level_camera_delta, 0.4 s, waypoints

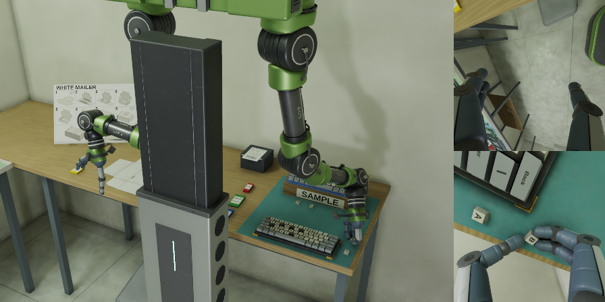R 455 1130 1439, 0 100 0, -7 0 100, 15, tips 0 -16 129, 12 16 131, -12 16 130. L -516 957 1604, -33 93 14, 67 33 -67, 126, tips 0 75 145, 12 -74 147, -12 -74 147. Base. Camera 1933, 0 47 89, 100 0 0

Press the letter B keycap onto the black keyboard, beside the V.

R500501499500500500485t500503500i500496500m500497500 L500500500 B500500500
